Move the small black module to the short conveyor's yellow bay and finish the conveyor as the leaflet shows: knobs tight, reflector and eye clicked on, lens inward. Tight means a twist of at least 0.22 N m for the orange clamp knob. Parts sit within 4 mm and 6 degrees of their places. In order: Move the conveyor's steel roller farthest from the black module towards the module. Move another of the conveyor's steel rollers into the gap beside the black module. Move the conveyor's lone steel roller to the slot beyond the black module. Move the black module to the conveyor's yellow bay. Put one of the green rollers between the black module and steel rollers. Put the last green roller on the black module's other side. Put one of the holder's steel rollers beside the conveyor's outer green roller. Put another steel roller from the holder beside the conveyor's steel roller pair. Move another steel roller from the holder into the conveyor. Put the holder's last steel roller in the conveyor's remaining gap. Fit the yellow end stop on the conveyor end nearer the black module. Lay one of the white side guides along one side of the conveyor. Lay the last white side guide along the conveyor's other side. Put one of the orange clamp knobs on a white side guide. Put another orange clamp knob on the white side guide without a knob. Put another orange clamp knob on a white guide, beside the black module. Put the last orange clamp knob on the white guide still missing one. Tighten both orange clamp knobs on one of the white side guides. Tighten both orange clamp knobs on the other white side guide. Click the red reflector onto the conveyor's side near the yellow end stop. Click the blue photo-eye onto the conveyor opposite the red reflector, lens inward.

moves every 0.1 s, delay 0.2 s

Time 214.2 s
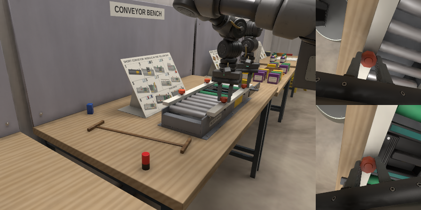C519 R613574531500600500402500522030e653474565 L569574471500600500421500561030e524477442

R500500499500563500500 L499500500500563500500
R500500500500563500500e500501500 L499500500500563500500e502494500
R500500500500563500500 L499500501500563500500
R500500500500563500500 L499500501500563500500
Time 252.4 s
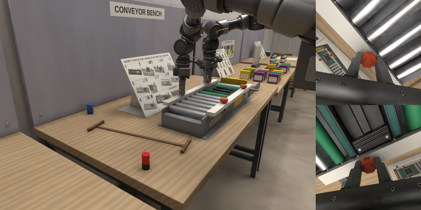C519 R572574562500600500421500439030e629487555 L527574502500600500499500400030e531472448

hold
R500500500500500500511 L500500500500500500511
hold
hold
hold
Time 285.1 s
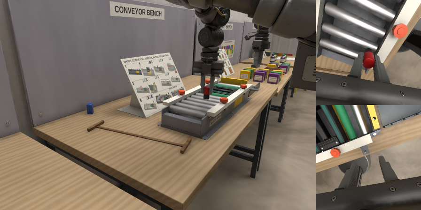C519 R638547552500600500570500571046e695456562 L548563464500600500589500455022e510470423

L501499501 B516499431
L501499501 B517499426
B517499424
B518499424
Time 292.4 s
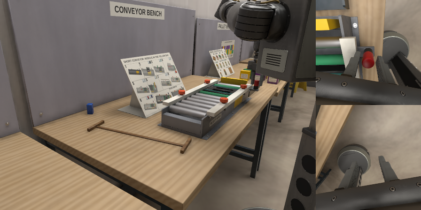C519 R704547554500600500598500521046e757455532 L637574545500600500562500422036e582479533

L496473498500498500500
L484477496501491500500
L470485494502483500500e469484496
L457493492503476499500e458484494
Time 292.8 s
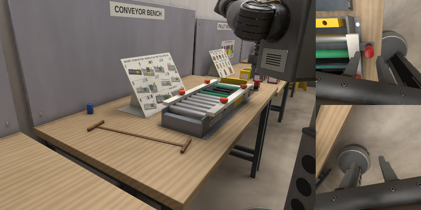C519 R704547554500600500598500521046e757455532 L635563545500600501564500423036e580473531

L449498490503472498500e450489492
L445501489503471498500
L445501489503470498500
L446501490503470497500
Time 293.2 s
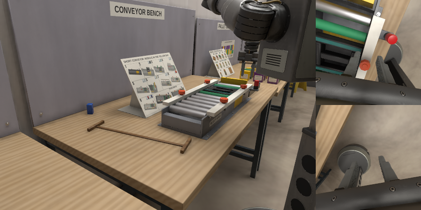C519 R704547554500600500598500521046e757455532 L617561542501600505587502450036e564467529

L447502490503470497500
L446502490503470497500
L446501490503470497500
L446501490503470496500e449502470
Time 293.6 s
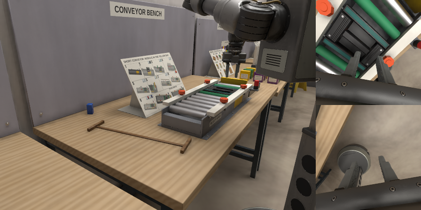C519 R704547554500600500598500521046e757455532 L595562538502599511600499491036e541469524

L447502489502471496500e449502466
L447502489502471495500
L446502489503470495500
L446501490503470495500
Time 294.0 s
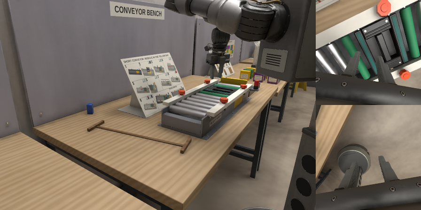C519 R704547554500600500598500521046e757455532 L573562534503599515594492532036e519470512

L446501490503471494500
L449501490503473494500e463509448
L454501491502475494500
L465500494502481496500
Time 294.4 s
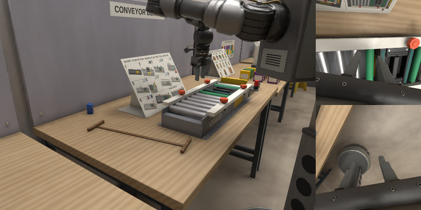C519 R704547554500600500598500521046e757455532 L551563530504598521572483567036e499475493

L476500496501487497500
L487500498501492499500
L494500499500496499500
L498500499
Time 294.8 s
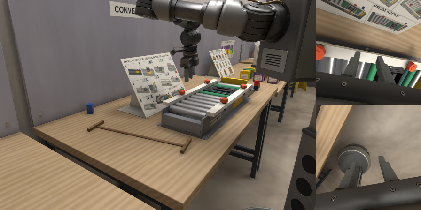C519 R704547554500600500598500521046e757455532 L538563528504597524552477582036e489479477

hold
hold
hold
B501500501
B509500509
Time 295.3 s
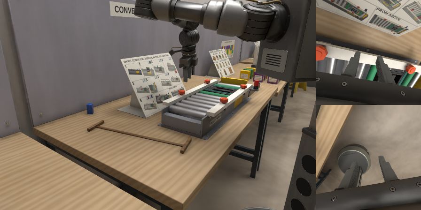C519 R704547554500600500598500521046e757455532 L537563527504597524550477584036e488479475

B524500522
R498501503 L498502502 B540501536
B550502546
B552502549
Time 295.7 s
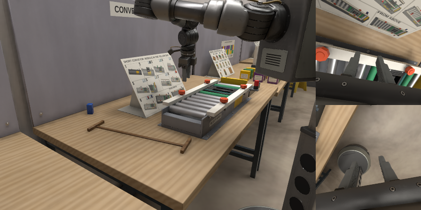C519 R701546558499600501597501524046e754455540 L534562527503597525548477585036e486479475

B549502544
L501498496 B538501535
B521501520
hold
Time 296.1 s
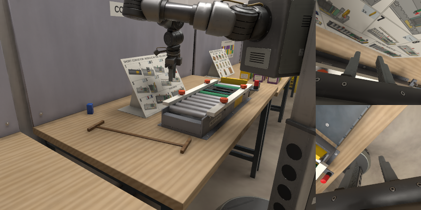C519 R676547588500600499593500537046e732455574 L515564534500597524536478591036e477479474

R504498496 L503497498
hold
hold
hold
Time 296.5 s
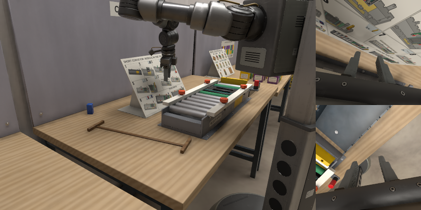C519 R670547593500600500592500540046e726455583 L511563534499597524533477592036e474479473

L499501501
hold
hold
hold
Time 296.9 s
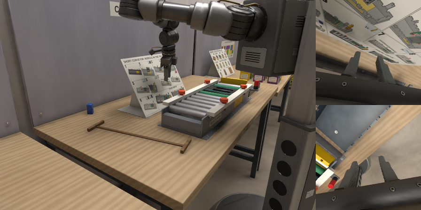C519 R670547593500600500592500540046e727455582 L511563535499597524533477592036e474479473

hold
L499492500500500500510
L498481500500499500500
L495463499501497499500
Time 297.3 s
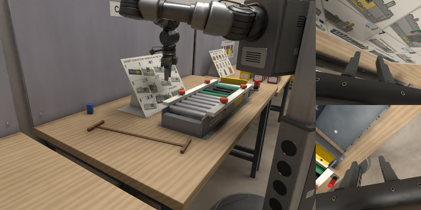C519 R670547593500600500592500540046e727455582 L511563534499597524533477592036e474479473

L490450499501494498500e504472481
L480443499501490497500e506465474
L470444498501485496500e507467470
L461452497502480495500e504481469
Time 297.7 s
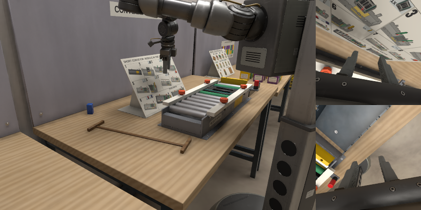C519 R670547593500600500592500540046e727455582 L509550534500597525529476593046e475473468

L454459497503477494500e503489471
L450468496504475493500e502496476
L448473496504473493500e501499481
L447479494504472492500e500503485
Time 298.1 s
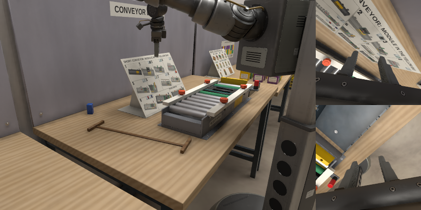C519 R670547593500600500592500540046e727455582 L494529533500596528502472596046e477463456

L446484492503472491500
L445491489504472491500
L445499487504471491500
L446508483504471491500
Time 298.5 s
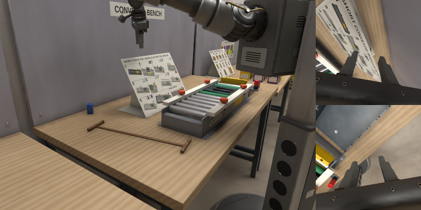C519 R670547593500600500592500540046e727455582 L473520531500594533462469587046e477464449

L449515481504472490500
L451523479504473490500
L454530478503475490500
L456535476503475490500
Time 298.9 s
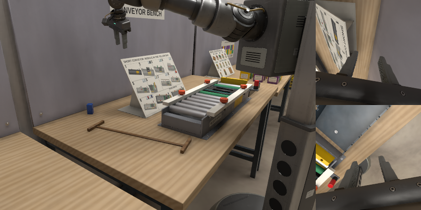C519 R670547593500600500592500540046e727455582 L451522525500592538427473563046e475470445

L458539476503476491500
L460543476503477491500
L463546477503479491500
L467552479503482492500
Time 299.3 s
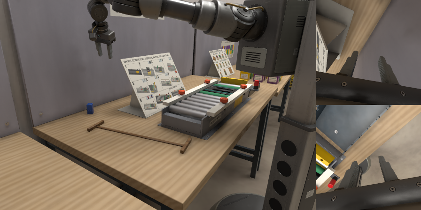C519 R670547593500600500592500540046e727455582 L433535516500590543407484533046e474479442

L472557482502484493500
L478562486502487495500
L483564490501491497500
L489559492501494498500
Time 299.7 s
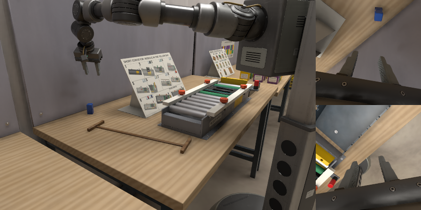C519 R670547593500600500592500540046e727455582 L419555508499589546400496507046e472486443

L495549496
L498535498500498500500
L500523500
L500513500
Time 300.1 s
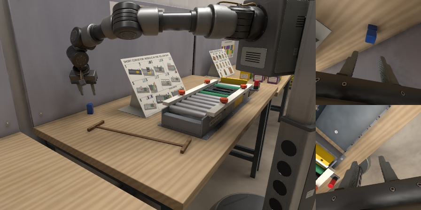C519 R670547593500600500592500540046e727455582 L414578505499588547400500497046e472496447

L501509500
hold
hold
hold
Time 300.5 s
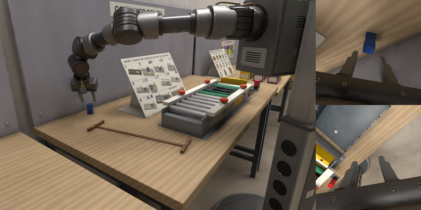C519 R670547593500600500592500540046e727455582 L414585505498588547400500497046e472499448

L500500500
L500501500500499500500
L501503501
L501504501500498500500
L501505501
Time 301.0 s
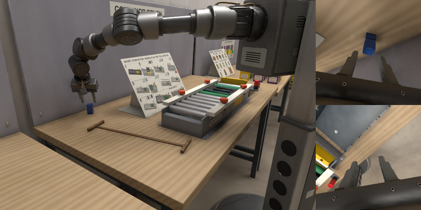C519 R670547593500600500592500540046e727455582 L414586505498588547400500496046e472499448

L501505500
L501506500
L500506500
L500505500
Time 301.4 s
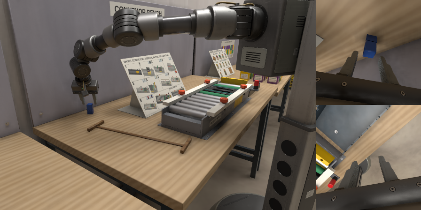C519 R670547593500600500592500540046e727455582 L414588505497588547400500494046e472500448

L500506500
L500506500
L500506500
L501505500
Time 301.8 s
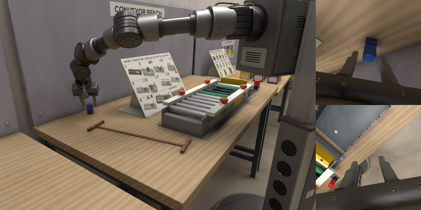C519 R670547593500600500592500540046e727455582 L414590505497588547400500494046e472502449

L501505500
L500506500
L500505500
L500504500
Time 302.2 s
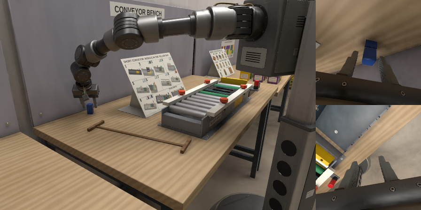C519 R670547593500600500592500540046e727455582 L414593505497588547400500494046e472503449

L500502500
hold
hold
L500500500500499500460
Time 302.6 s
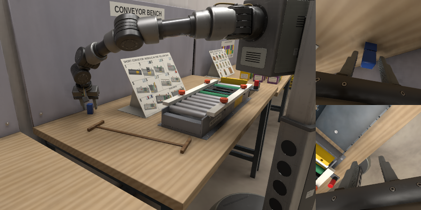C519 R670547593500600500592500540046e727455582 L414594505497588547400500494046e472504450

L500500500500499500460
L500500500500500500460
L500500500500500500469
hold
hold
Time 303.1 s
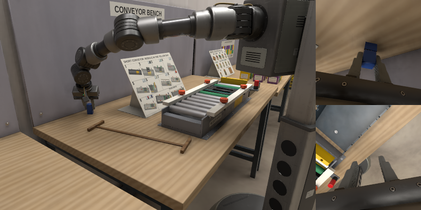C519 R670547593500600500592500540046e727455582 L414594505497588547400500494026e472504450

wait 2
L500491500
L501482501
L506471505499502500500
L513463510498505501500
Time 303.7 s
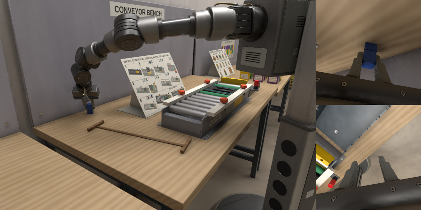C519 R670547593500600500592500540046e727455582 L414593505497588547400500494025e472503449

L521455517497509502500
L528451522496512503500
L532450526495514503500
L534451526494515503500
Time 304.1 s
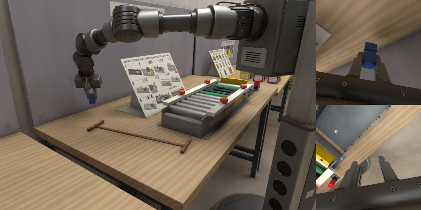C519 R670547593500600500592500540046e727455582 L419579509498589545400498500025e472496445

L534451527494515503500
L534451527495515502500e501473516
L534451528495515502500e502470521
L534450527495515502500e503469526
